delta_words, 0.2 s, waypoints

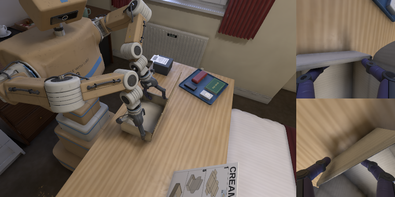R 8 689 424, 16 98 -6, -40 12 91, 67, tips 0 -42 146, 0 41 147. L 96 669 628, 46 89 -6, 84 -45 -30, 68, tips 0 44 146, 0 -41 146. Base. Camera 736, 5 73 68, 100 -7 0

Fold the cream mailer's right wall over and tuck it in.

R down 1 near 1 tipaway 0 close 1t500502501i500499500 L left 6 down 14 away 3 tipaway 1 tipleft 3 close 15t500469495i500500500 B500500500
